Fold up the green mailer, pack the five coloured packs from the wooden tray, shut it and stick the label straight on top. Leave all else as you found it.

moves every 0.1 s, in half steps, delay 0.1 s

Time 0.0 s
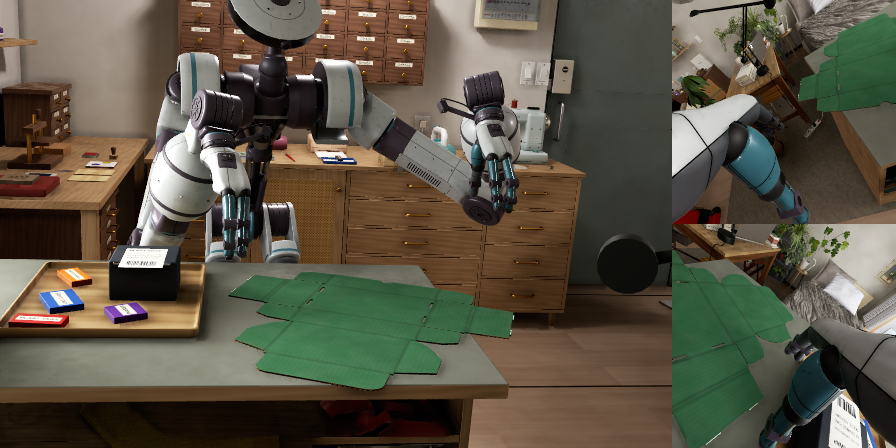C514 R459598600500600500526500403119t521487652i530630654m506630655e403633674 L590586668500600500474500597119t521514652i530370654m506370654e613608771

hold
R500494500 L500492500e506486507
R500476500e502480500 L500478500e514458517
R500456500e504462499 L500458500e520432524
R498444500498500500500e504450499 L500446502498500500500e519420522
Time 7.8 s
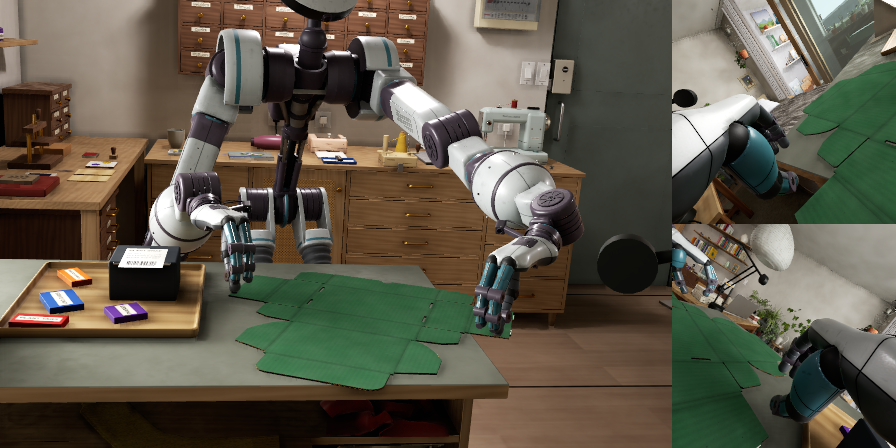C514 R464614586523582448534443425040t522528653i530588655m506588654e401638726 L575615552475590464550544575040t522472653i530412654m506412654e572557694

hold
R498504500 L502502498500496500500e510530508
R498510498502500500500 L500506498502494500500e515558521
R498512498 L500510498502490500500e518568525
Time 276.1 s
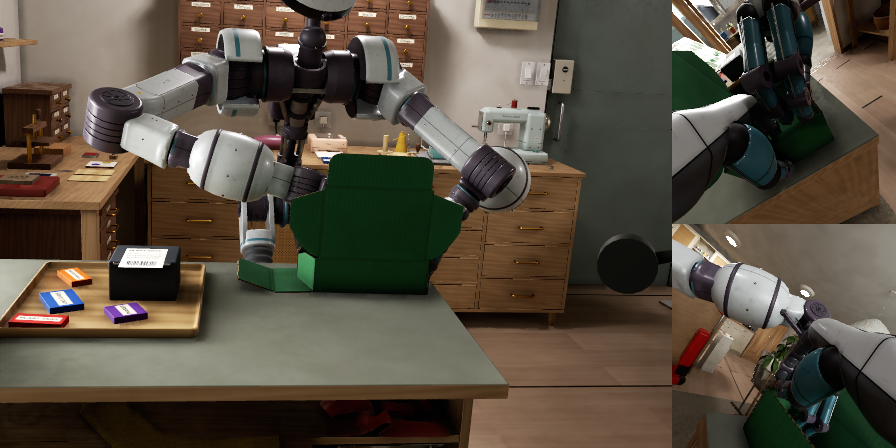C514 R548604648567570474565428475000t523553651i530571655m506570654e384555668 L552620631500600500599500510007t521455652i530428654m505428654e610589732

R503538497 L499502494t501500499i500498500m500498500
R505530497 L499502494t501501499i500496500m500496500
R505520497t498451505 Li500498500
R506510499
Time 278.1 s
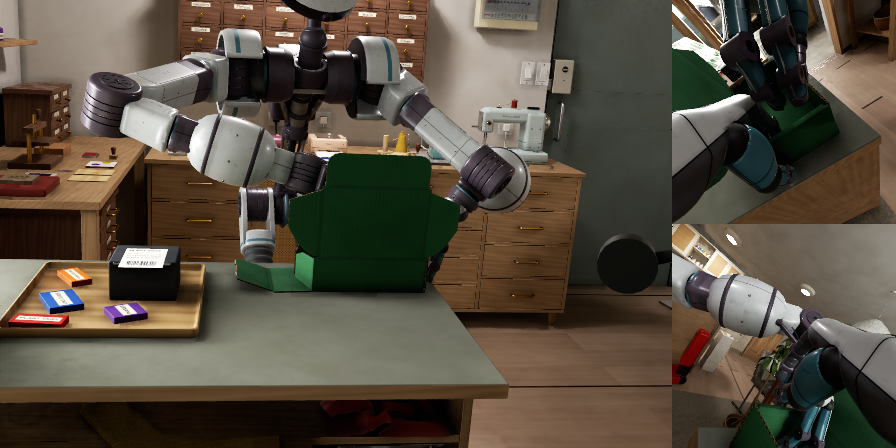C514 R548597649566571474566429474004t521545653i530570655m506570654e384547666 L552620630499600500599500510021t521463653i530421655m505422654e610590732

hold
R482496500501498504500t500497500i500503500m500504500
R461490498502494508500t500493500i500507500m500507500
R434482496503492512500t500490500i500510500m500510500
R413480496505490515500t500489500i500511500m500511500e433416529
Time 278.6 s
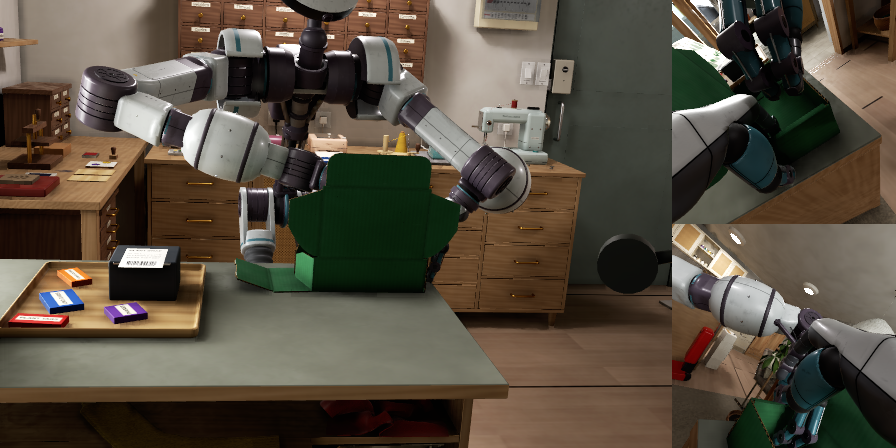C514 R540595648563574477570433476016t521540653i530576655m506576654e377541669 L552620630499600500599501510021t521463653i530421655m505422654e610589732

R401472495506490519500t500488500i500511500m500511500e430398537
R397470496507488521500i500508500m500508500e430392546
R394472492507488523500i500505500 L502504500
R393478488507486525500 L502514502
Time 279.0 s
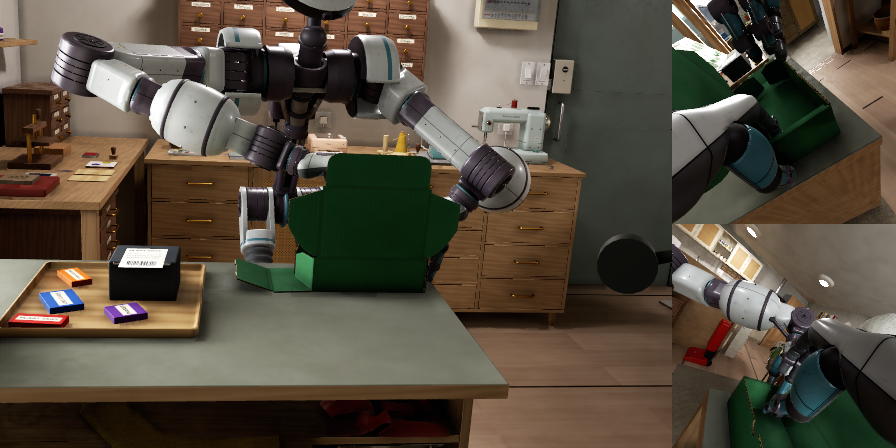C514 R519590648554582484580443480039t521528653i530587655m506587654e363521678 L552620630499600500599501510021t521463653i530421655m505422654e610588732

R395486478507484525500 L506514501
R398488465505482525500 L512504499
R402494454504478526500e484434532 L514504499i500501500
R405496449504476526500e483464526 L514504499
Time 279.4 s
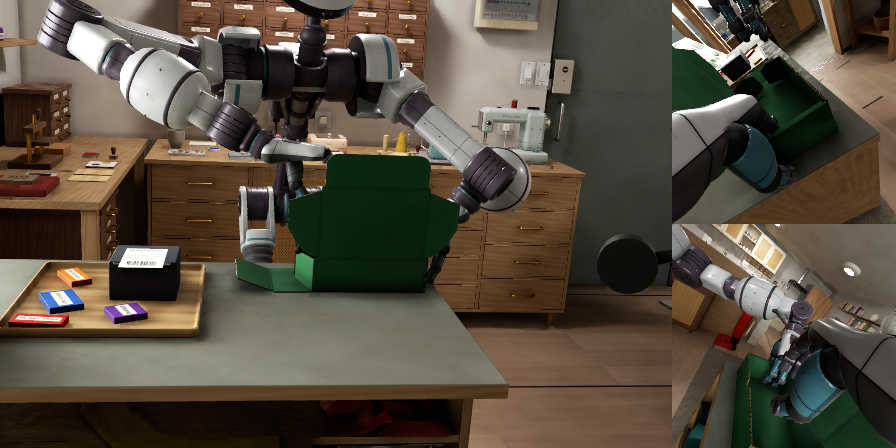C514 R498588642542590492590457489040t521528653i530588655m506588654e356505686 L553621630499600500599501510021t521463653i530420655m505421654e610589733

R403502449504478526500e480494521
R401500448502478526500e475514518 Li500502500
R403504447501478524500e479536509 Li500502500
R407512446503478522500e482544504 Li500502500
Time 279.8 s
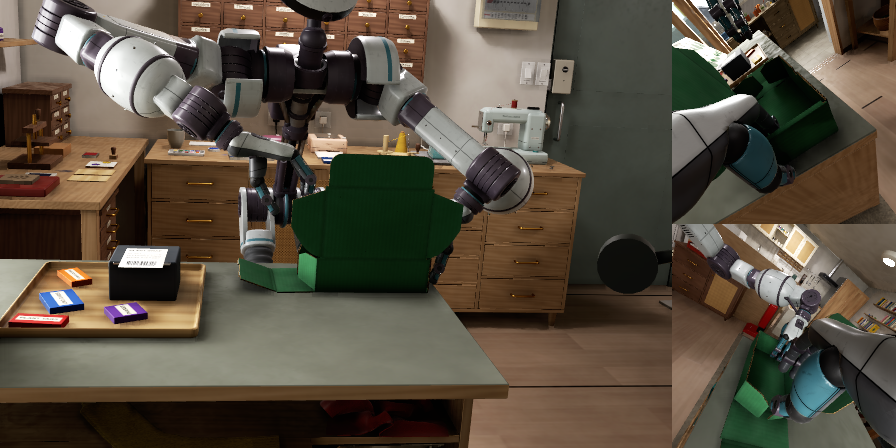C514 R477588633528596499596472504040t521528653i530588655m506588654e350509690 L554621630499600500599501510021t521463653i530421655m505421654e610590733

R419532448504484511500e487554499 Li500502499
R435554453504488499500e493554495 Li500502499
R451572461503494487500e493560495 Le500504500
R467572468502498481500
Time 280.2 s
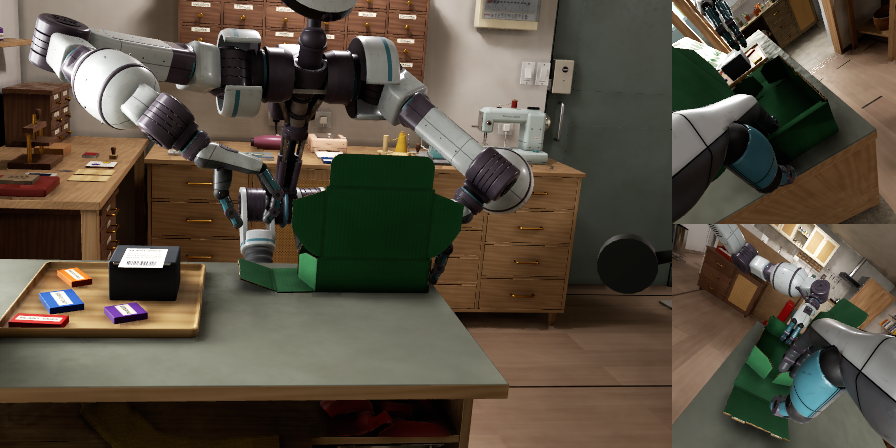C514 R463597624528596503595472512040t521528653i530588655m506588654e348520690 L554621630499600500599501510021t521463653i530421654m505421654e610590733

R479562478503500483500
R487546486501500487500
R494524493
hold
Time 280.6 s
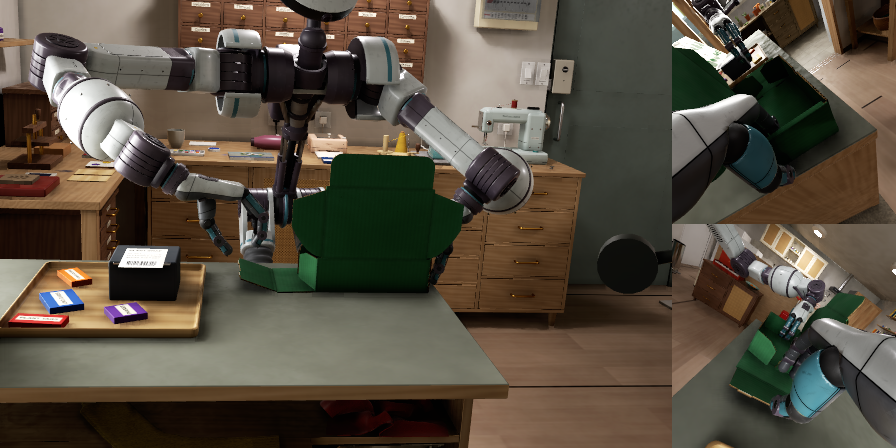C514 R460607621537593505592463512040t521528653i530588655m506588654e347529690 L554621630499600500599501510020t521463653i530422654m505421654e610590733

hold
R500500502500500500500 Li499501500
R500502500500500498500
R500516502501500494500
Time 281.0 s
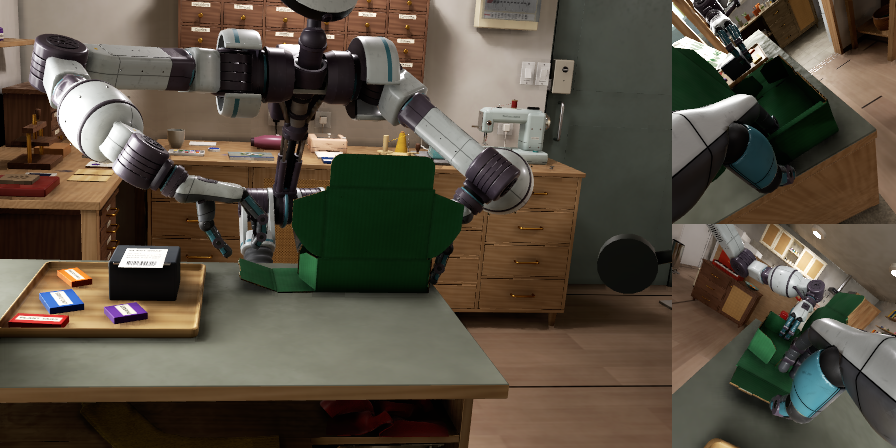C514 R460607621537593504592463512040t521528653i530588655m506588654e347529690 L554621631499600500599501510020t521463653i529422654m505421654e610590733

R498530502502500491500 Li500501501
R497538505502500489500
R497538503501502485500
R497540505501500485500 L502506498500500498500
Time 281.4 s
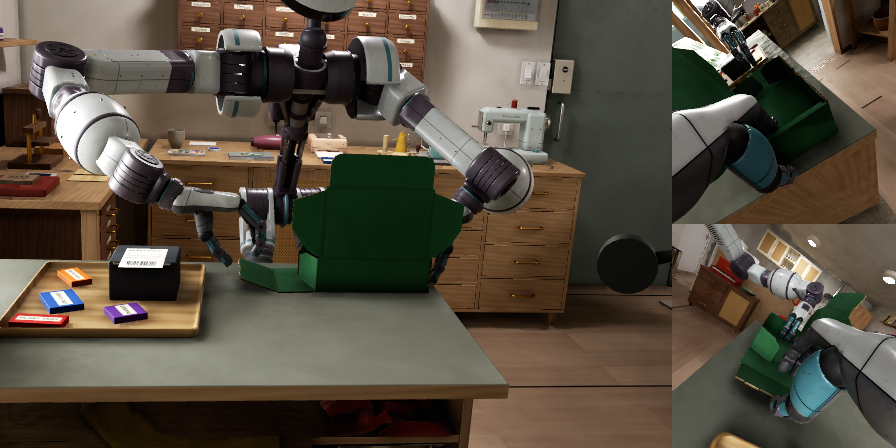C514 R460613622544590505589456511040t521528653i530588655m506588654e347535690 L554621630499600500599501510020t521463653i529423655m505421654e610590733

R501538506503500485500 Li500499500
R517524504503498487500
R529510504502496489500 Li500499499
R534498505500496490500
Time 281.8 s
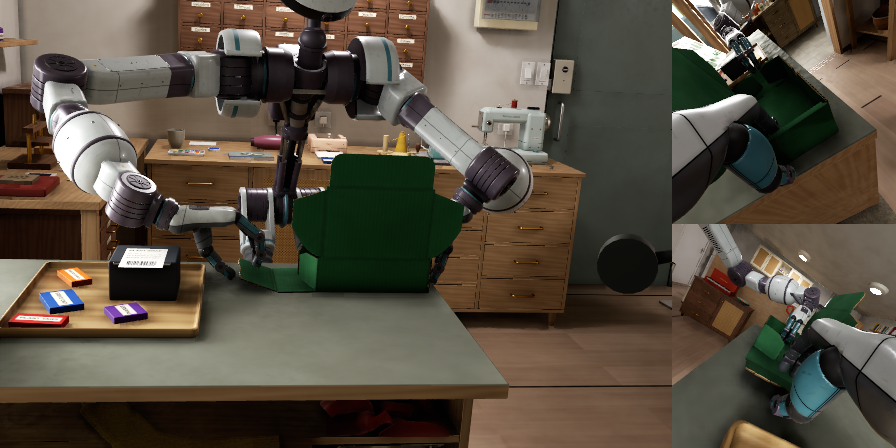C514 R463618623552585507584447512039t521528653i530588655m506588654e348541689 L554621630500600500600500510020t521463653i530422655m505421654e610590733

R528498504500496492500e512506489 Li501499500
R517498503
Li500499500
Li500499500
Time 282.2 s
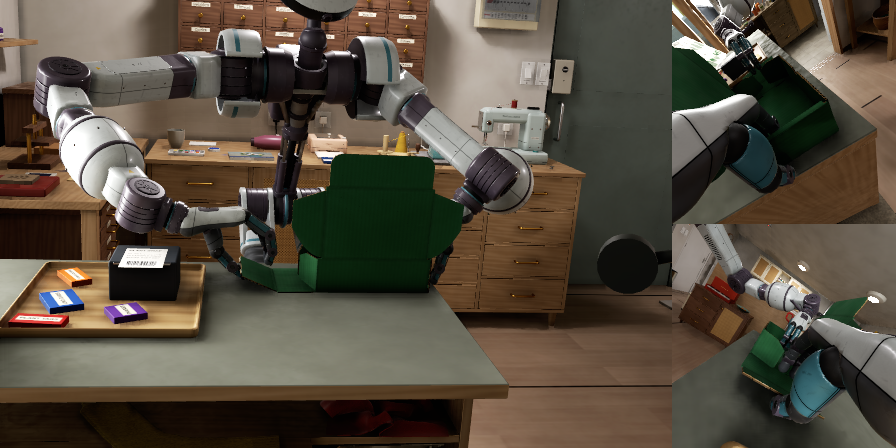C514 R467617624555583508582444513040t521528653i530588655m506588654e350541688 L554621630500600500599500510021t521463653i530422654m505421654e610590733

hold
Rt500503500i500498500m500499500
Rt500507500i500495500m500495500
Ri500495500 Lm501500500
Rt500506500i500495500m500495500
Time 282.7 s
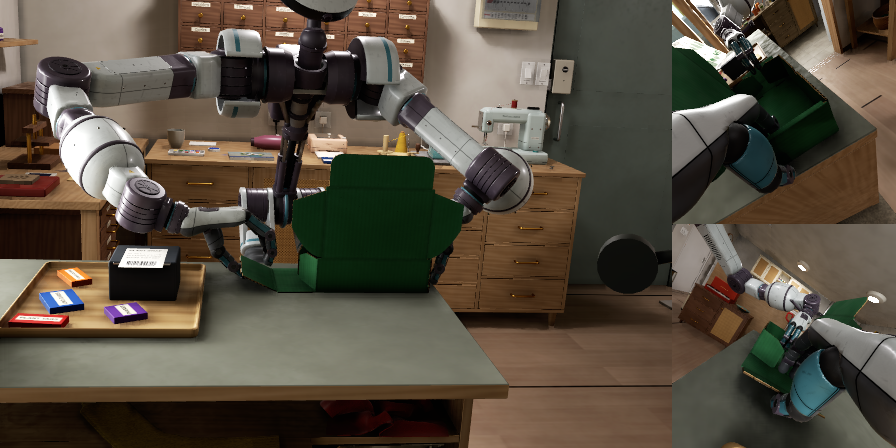C514 R467617624555583508582444513031t521533653i530584655m506584654e350541688 L554621630500600500599500510021t521463653i530421654m506421654e610590733

Rt500499500i500495500m500495500 Li499499501
Ri500495500m500495500
Ri500494500m500495500
Ri500494500m500495500
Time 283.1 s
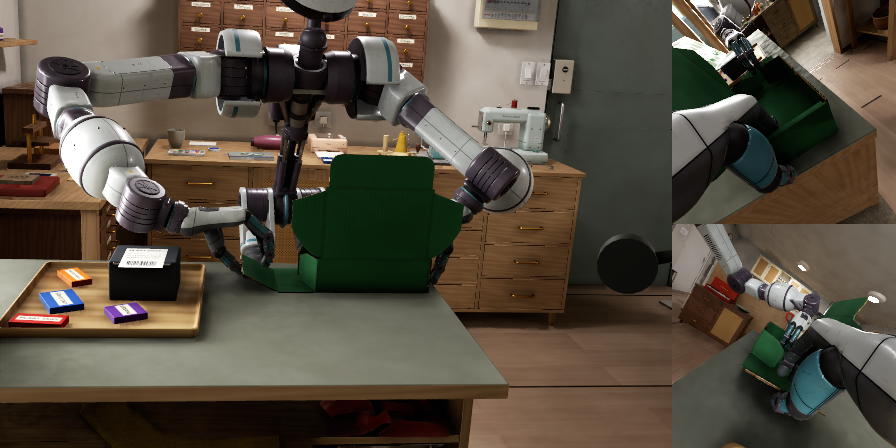C514 R467617624555583508582444513026t521532653i530578655m506578654e350541688 L554621630500600500600500510021t521463653i530422655m506421654e610590733

Ri500494500m500495500
Ri500494500m500495500
Ri500494500m500495500
Ri500494500m500495500
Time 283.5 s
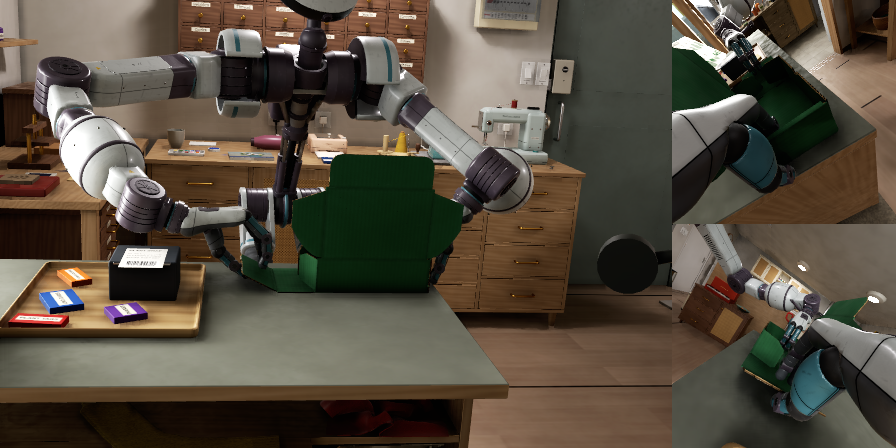C514 R467617624555583508582444513020t521532653i530571655m506572654e350541688 L554621630499600500600500510021t521463653i529422655m506421654e610590733

Ri500494500m500495500
Ri500495500m500495500 Li500498501
Rm500495500
Rt501512498i500493498m500498499
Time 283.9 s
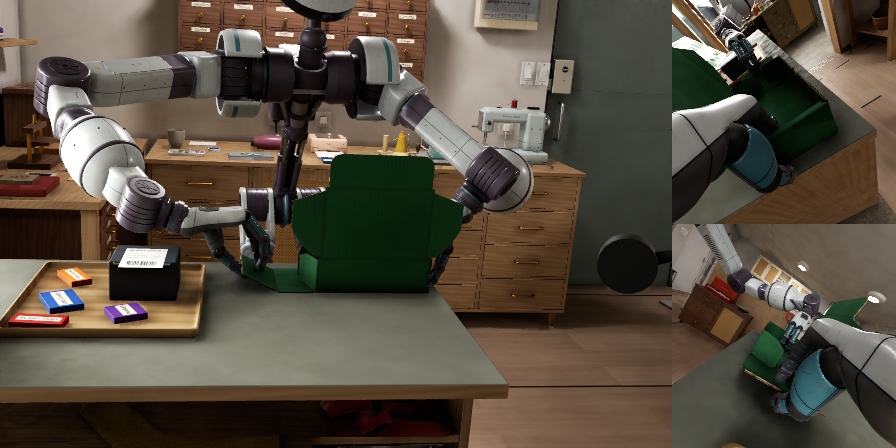C514 R467617624555583508582444513014t521532653i530565655m506566655e350541688 L554621630499600500600500510020t521463653i530422655m506421654e610590733

Rt502525494i499486494m501495497
Rt504536488i499479490m501491495 Li501498500
Rt504532488i499478489m501491495
Ri499475488m500491496
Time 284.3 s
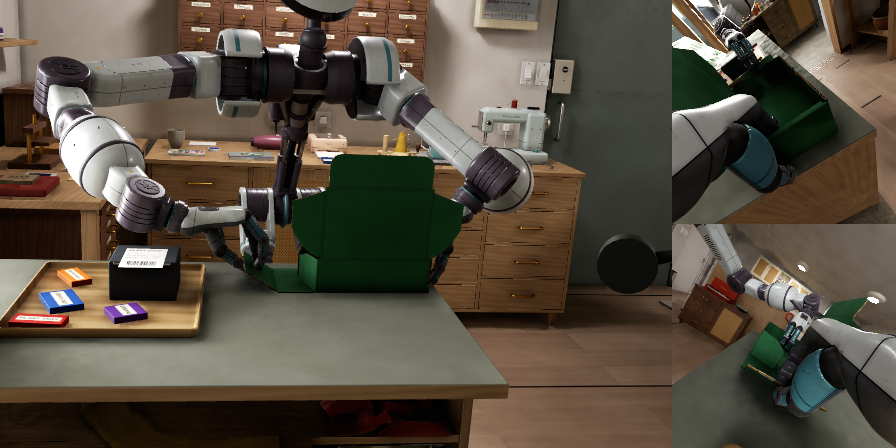C514 R467617624555583508582444513000t522543652i529562654m507563653e350541688 L554621630500600500599500510021t521463653i530421655m506421654e610590733

L500504500
Rt503529488
Li500498500
hold
hold
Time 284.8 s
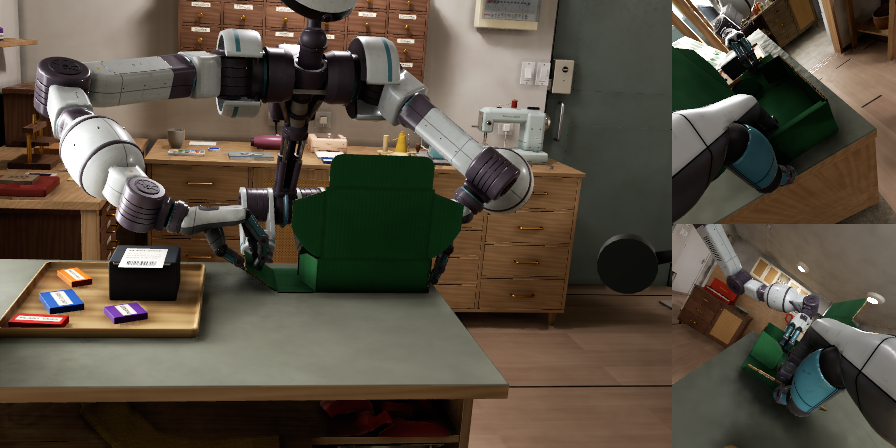C514 R467617624556583508582444513000t522543652i530562654m505562653e350542688 L554621630500600500599500510021t521463653i530421654m506421654e610590733

Li499499501
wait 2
L502488498
R500506498500500502500 L502468498
L497444503500498500500i500501500
L492430510500498502500
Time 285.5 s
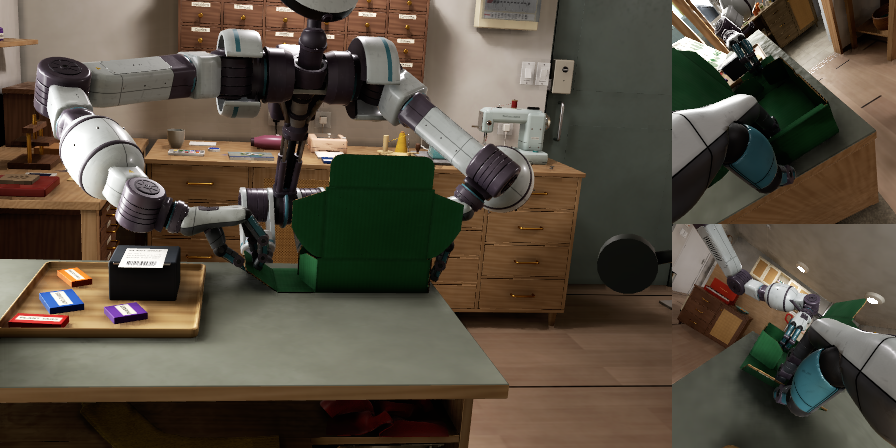C514 R467617624556582509581443513000t522543652i530561654m505562653e350542688 L555617630500600500599500510021t521463653i529420655m506421654e611588732

L487422515499496504500e515474501
L481418514498494509500e515476501
L461426510497494513500
L442446506495496515500
